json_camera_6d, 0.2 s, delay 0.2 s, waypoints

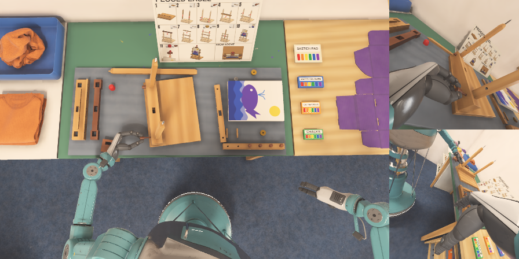R 451 247 988, -1 18 98, -86 -50 9, 96, tips 15 -12 123, 21 106 124, 4 106 125. L -223 39 1092, 96 -13 25, 23 89 -40, 3, tips 15 -37 124, 24 -59 126, 5 -53 124. Base. Camera 1154, 0 -18 -98
{"right": {"position": [0.451, 0.247, 0.988], "rotation": [-0.510, 0.845, -0.157, -0.860, -0.503, 0.086], "gripper": 0.096, "thumb": [0.015, -0.012, 0.123], "index": [0.021, 0.106, 0.124], "middle": [0.004, 0.106, 0.125]}, "left": {"position": [-0.223, 0.039, 1.092], "rotation": [0.175, -0.438, -0.882, 0.228, 0.889, -0.396], "gripper": 0.003, "thumb": [0.015, -0.037, 0.124], "index": [0.024, -0.059, 0.126], "middle": [0.005, -0.053, 0.124]}, "base": [0.000, 0.000, 0.000]}

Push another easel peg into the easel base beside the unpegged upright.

{"right": {"position": [0.451, 0.247, 0.989], "rotation": [-0.524, 0.837, -0.161, -0.852, -0.517, 0.087], "gripper": 0.096, "thumb": [0.015, -0.012, 0.123], "index": [0.021, 0.106, 0.124], "middle": [0.004, 0.106, 0.125]}, "left": {"position": [-0.199, 0.036, 1.099], "rotation": [0.175, -0.438, -0.882, 0.228, 0.889, -0.396], "gripper": 0.000, "thumb": [0.018, -0.043, 0.123], "index": [0.022, -0.051, 0.124], "middle": [0.006, -0.056, 0.125]}, "base": [0.000, 0.000, 0.001]}
